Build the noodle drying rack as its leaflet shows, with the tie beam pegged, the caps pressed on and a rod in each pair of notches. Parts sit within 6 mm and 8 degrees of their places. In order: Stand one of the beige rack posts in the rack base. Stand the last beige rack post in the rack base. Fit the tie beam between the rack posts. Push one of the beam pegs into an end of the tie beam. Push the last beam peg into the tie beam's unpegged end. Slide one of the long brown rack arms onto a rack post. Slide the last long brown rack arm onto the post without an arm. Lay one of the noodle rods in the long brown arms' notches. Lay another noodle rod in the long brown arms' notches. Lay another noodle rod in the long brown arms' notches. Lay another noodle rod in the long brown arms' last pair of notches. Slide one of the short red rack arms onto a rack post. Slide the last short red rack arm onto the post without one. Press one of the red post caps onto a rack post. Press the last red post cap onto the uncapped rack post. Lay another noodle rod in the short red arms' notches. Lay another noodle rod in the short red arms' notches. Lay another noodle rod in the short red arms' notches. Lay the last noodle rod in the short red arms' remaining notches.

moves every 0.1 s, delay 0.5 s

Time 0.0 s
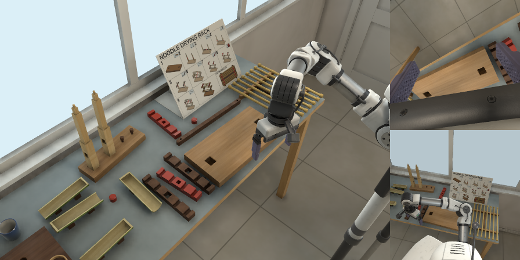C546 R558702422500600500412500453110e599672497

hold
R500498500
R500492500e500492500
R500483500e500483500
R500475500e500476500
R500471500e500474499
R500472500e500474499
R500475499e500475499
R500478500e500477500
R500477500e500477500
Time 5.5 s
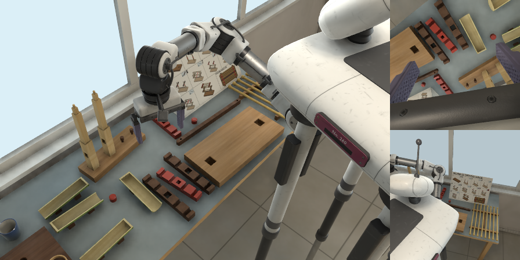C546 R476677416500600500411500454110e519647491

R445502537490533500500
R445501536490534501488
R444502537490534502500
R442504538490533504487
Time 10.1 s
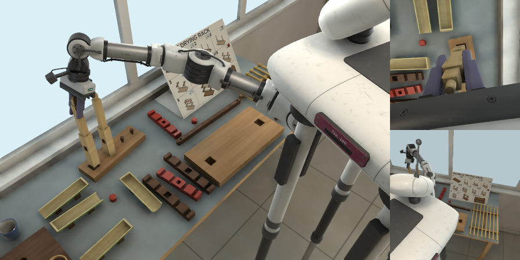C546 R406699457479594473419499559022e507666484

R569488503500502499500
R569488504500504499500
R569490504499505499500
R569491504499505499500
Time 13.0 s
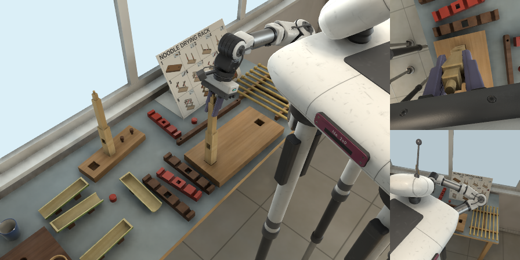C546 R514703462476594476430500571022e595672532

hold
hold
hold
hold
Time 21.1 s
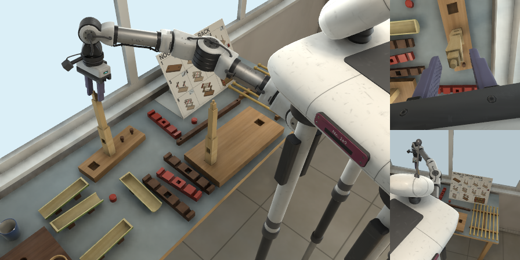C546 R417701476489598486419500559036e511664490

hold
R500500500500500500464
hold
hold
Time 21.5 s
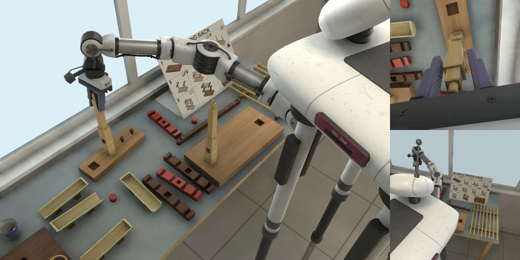C546 R416709475490599486419500559036e511667491

hold
hold
hold
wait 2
R499490500
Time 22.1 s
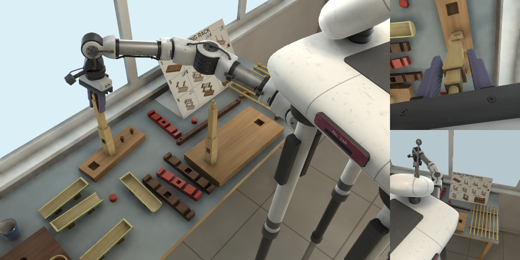C546 R416709475490599486419500559022e511667491

R499481499
R500477499
R502480500
R509485506
R518487512
R532488522
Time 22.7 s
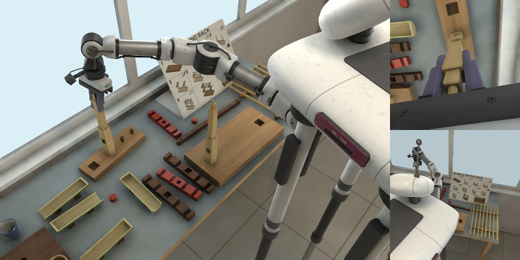C546 R416707475490599486419500559022e511665490

R542487528
R551486534
R555485535
R558486536
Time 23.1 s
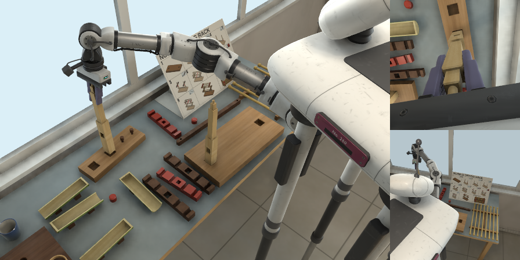C546 R418700476490599487419500559022e513662493

R559487535
R561488535
R562488533
R562488531
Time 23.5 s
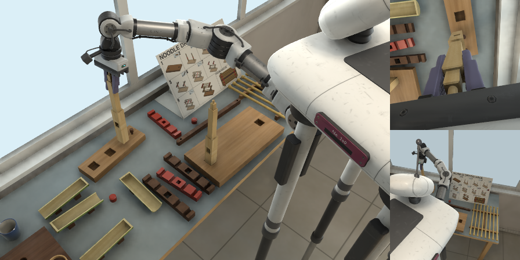C546 R435695488489599487419499559022e531659510

R562488528
R563490525
R565492523
R566495520499501500500e561509507
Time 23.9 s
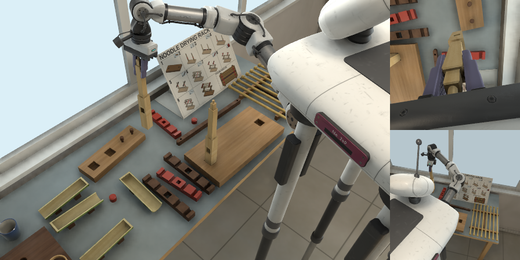C546 R459690502489598487419499559022e554657523

R567497516499502500500e566503500
R569500513500504499500e570495492
R569501511500504499500e570499488
R569502507500504499500e567506485
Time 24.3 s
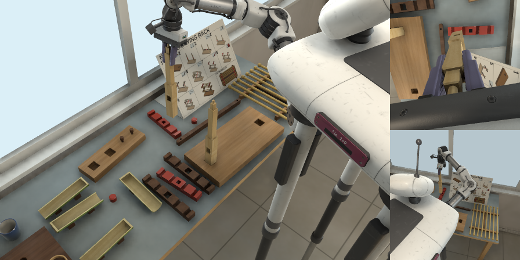C546 R484685512489599487419499559022e578657529

R568504504499504500500e568500476
R566506501499504500500e567500470
R564508498499504499500e563504467
R564512496500504499500e561504460
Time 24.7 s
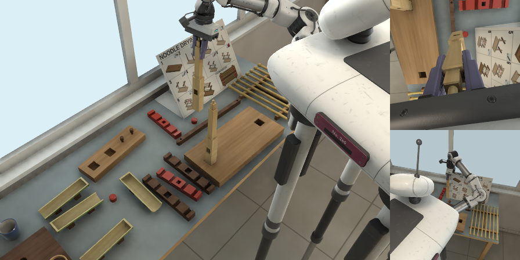C546 R510685519489599487422499562022e605658527

R563515495500504499500e560508456
R557516494500504500500e551511457
R546516493e540505459
R531514495499501500500e527500468
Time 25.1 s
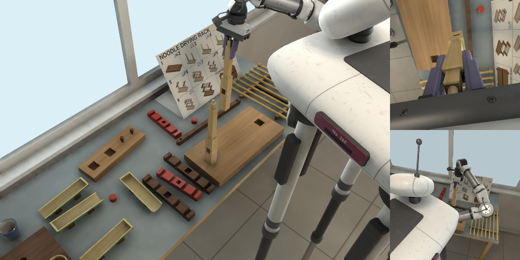C546 R537687520488598487425499566022e632660517

R518512496499501499500
R508513498
R503514500
R501510500
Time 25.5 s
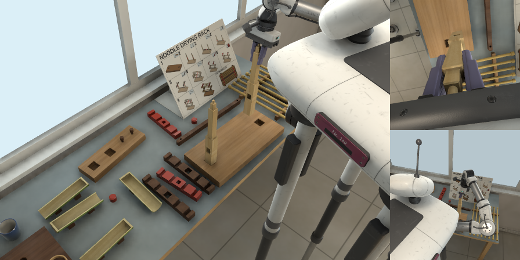C546 R561693518487598488429499570022e653663500

R500504500
hold
hold
R500501500
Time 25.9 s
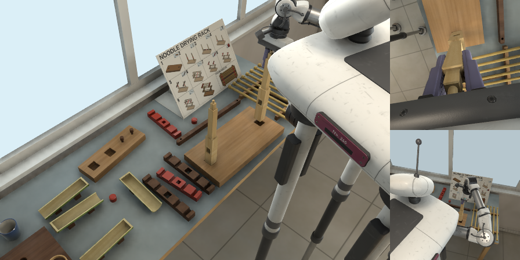C546 R568698517488598487429500571022e657664495

R501503499
R501505499
R501505499
R501505500
R501506500
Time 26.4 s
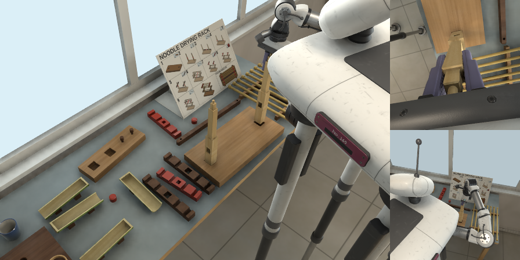C546 R568700517488598487429500571022e657665495

R500506500
R499506500
R499506500
R500505499
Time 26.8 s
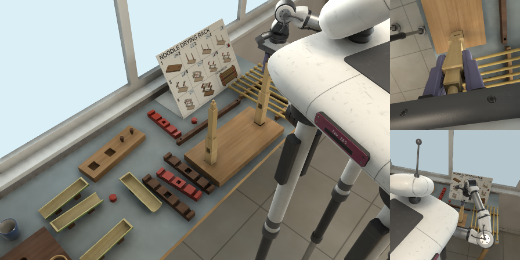C546 R568702516488598487429500571022e658666494

R500505499
R500506499
R500506500
R500506500
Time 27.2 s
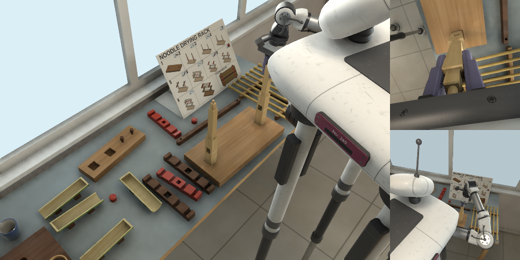C546 R568705516488598487430500571022e658668495

R500505500
hold
hold
hold
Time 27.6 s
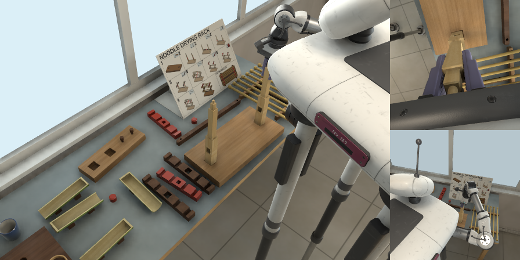C546 R568707516488599488430500571022e659669494

R500500499500500500514
hold
R500500500
hold
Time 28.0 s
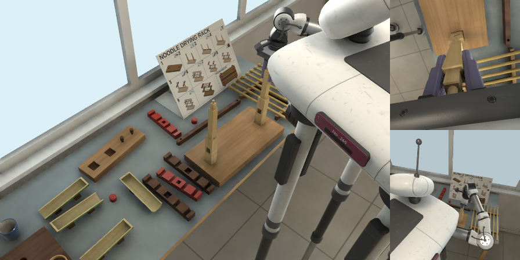C546 R568709516488599488430500571022e659670494

hold
hold
hold
hold
hold
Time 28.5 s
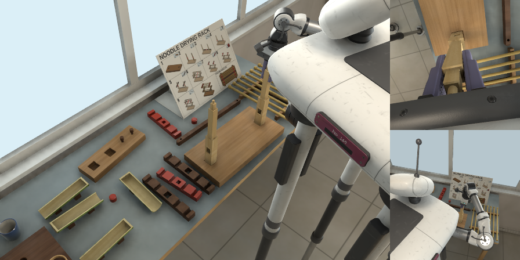C546 R568709516488599488430500571035e659670494

hold
R502490501
R503480503
R504470504
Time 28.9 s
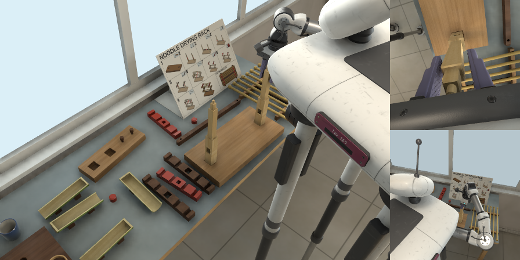C546 R568709516488599488430500571036e659670494

R504466504
R505464504
R504467505
R504477505500501500500
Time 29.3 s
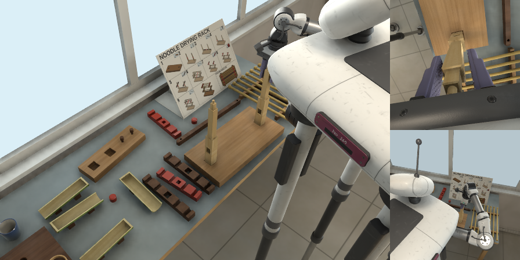C546 R568706516488599488429500571036e659668494

R505488507501504499500e500490495
R508500512501510499500e503493491
R512508519502516498500
R515515525502523497500
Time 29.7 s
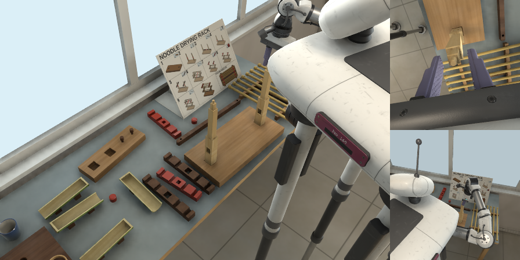C546 R570693518488599488430500571036e657662494

R517518529503528496500
R516520530502532495500
R514520529502533494500
R511521527502533494500
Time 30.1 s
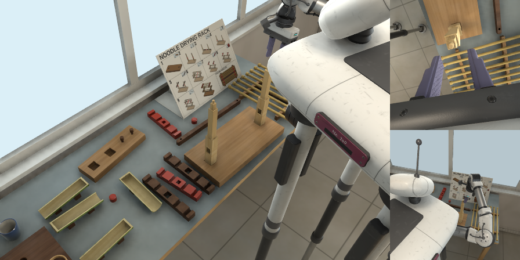C546 R573689522488599490436500577036e658659491

R508522525502533494500
R503523522501533494500
R499524519500533495500e490502517
R494525515499533495500e488507522
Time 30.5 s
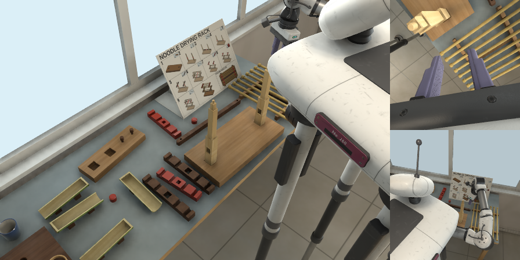C546 R579696533491600497471501596036e659656488

R490525512498533495500
R486524508498533494500e481498522
R482524505498533495500e483510525
R481524503497533496500e484514525
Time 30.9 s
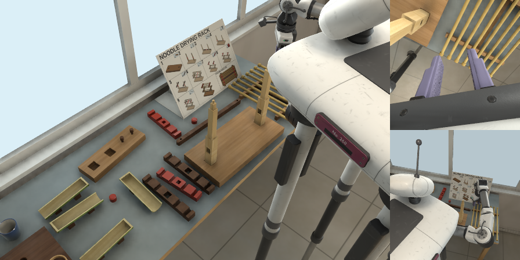C546 R582705543499600500517500599036e655653492

R481523501496533497500e483510522
R481522500495533497500
R479522499495533497500
R478521499495533498500
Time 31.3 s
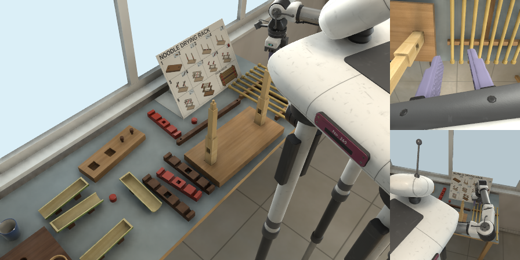C546 R577715547506600496559500581036e648655501

R477521498495533498500
R477522499495533499500
R477524500495533500500
R477525500495533501500
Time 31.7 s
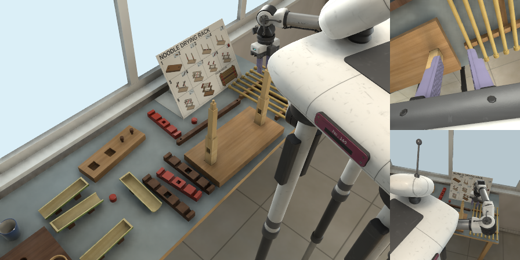C546 R570725548507599487588500547036e641658509

R476526500494533501500
R475527501495533502500
R475529502495533502500
R477530504496530503500
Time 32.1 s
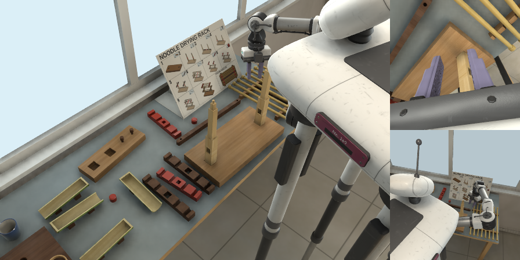C546 R560734547501597478600499503036e636662515

R479528505496526503500
R484523504498520502500
R490517502499514501500
R496509501500507501500
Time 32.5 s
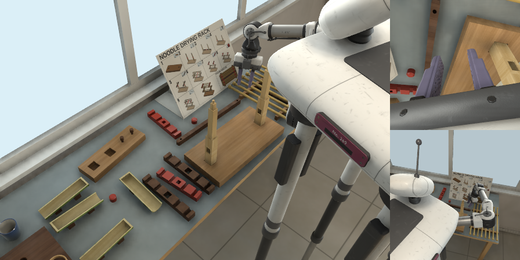C546 R550744547488595473591500458036e633668519

hold
hold
hold
R500507500
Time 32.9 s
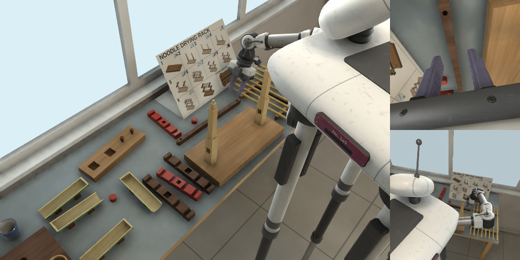C546 R543755549476594474572499430036e631673520

R500515500500500500503
R500525500
R500530500500500500494
R500529499e499519502
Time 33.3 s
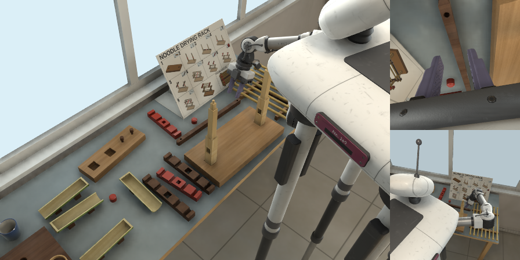C546 R542756549474593475569500428036e632674520

R500523498
R500517499
R500513499
R500508499
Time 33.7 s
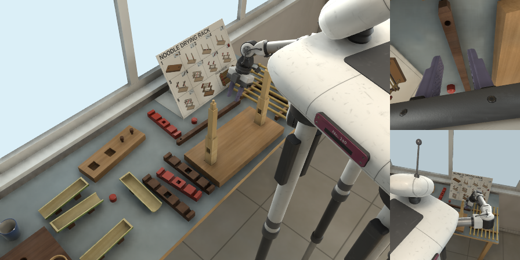C546 R542765549474593475569500428039e631678522

hold
hold
R500500500500500500470
hold
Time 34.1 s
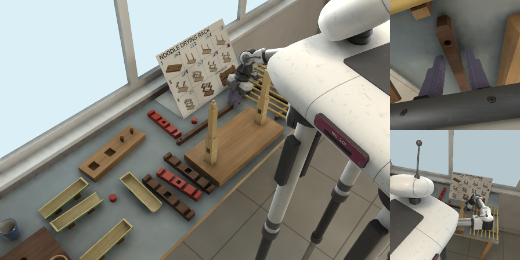C546 R542773548474593475569500428030e630683522

hold
hold
hold
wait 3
R501491500
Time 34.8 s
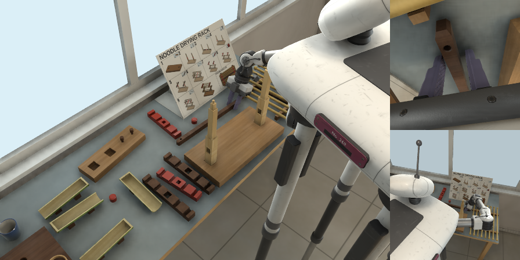C546 R542773548474593475569500428018e630684522

R501483500
R504481501
R508486502
R519489507
R532489513
R547487521
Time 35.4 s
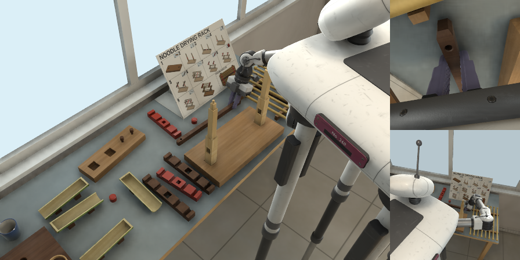C546 R542771548474594475569500428015e631682522

R556486526
R561486530
R562487532500499501500
R560488534
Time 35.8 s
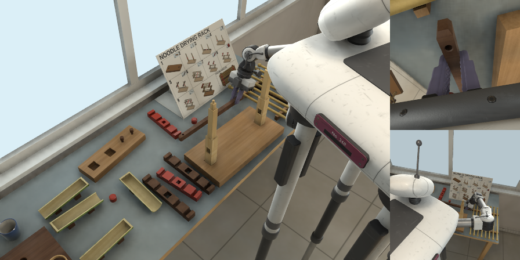C546 R548766550475594475569500428015e635679519

R559489536
R559488538
R561487538500500499500
R562488536
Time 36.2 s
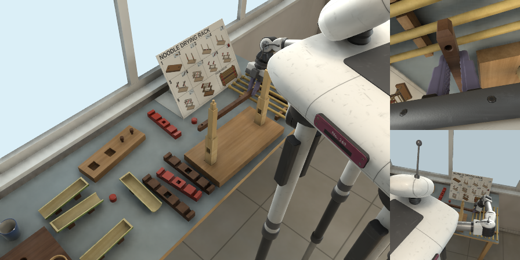C546 R570760561474593475569500428015e644677512

R563489535
R563491531500500500500
R562493525
R558497513
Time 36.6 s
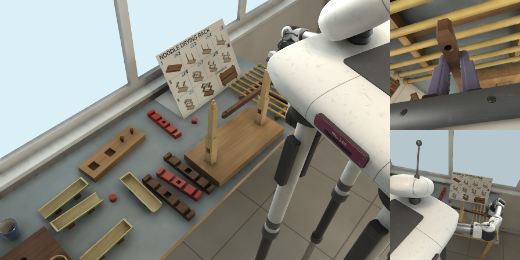C546 R594755575474593475570500429015e645678511

R552498502
R538499491
R522498484
R504499482
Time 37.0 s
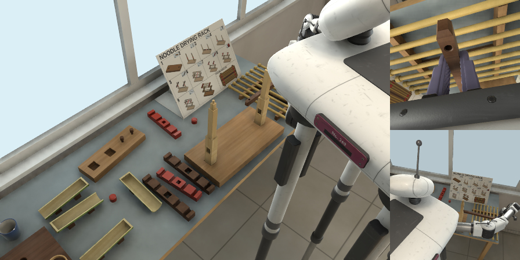C546 R619751588474593474570500429015e640682515

R492499482
R486499483
R486499485
R490499491
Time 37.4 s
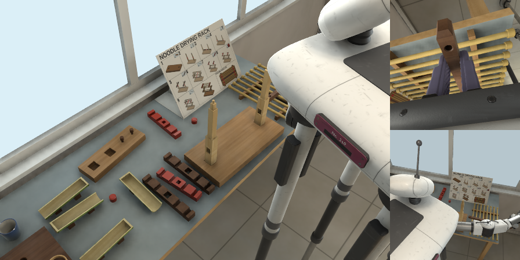C546 R638750588474593475570500429015e643682513

hold
hold
hold
R495500497
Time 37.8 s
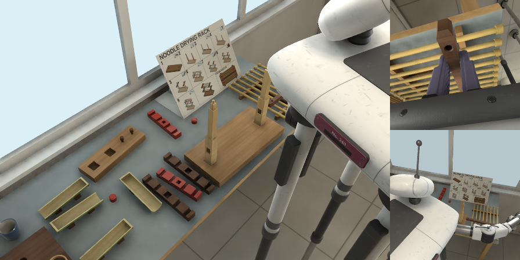C546 R635750581475594475570500429015e650679506

R491500494500499500500
R489499492
R491499491
R492500492499500501500
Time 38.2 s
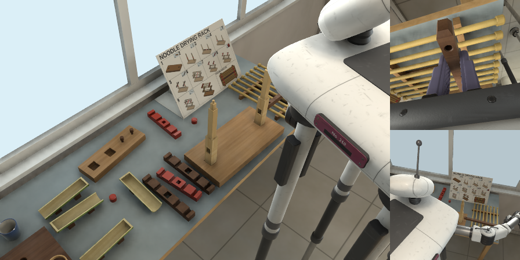C546 R633750580474593475570500429015e651679506

R493500493
R495500496
hold
hold
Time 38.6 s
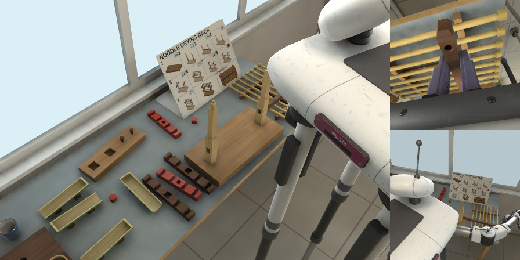C546 R630750578475594475571500429015e653677504

hold
hold
hold
R493500493
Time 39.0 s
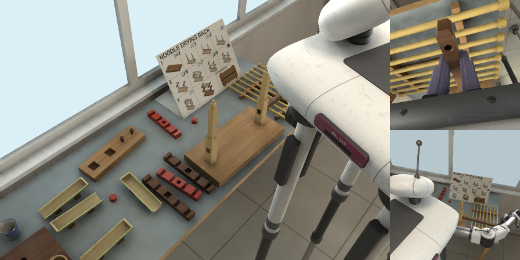C546 R628750575474593474571500429015e653677503

R486500485
R477499476
R471498471
R467499467
R466500466
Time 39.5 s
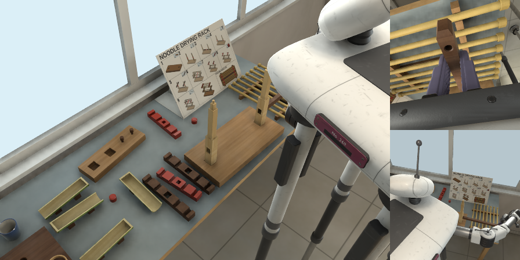C546 R627750575474593474571500429015e654676502

R466500465e509494486
R466500465e508495487
R466499466e506494489
R466499467
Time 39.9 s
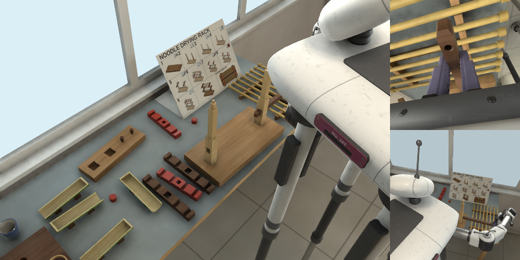C546 R616750564475594475571500429015e658672495

R466499467500500500500
R467500467
R467500468
R467500469
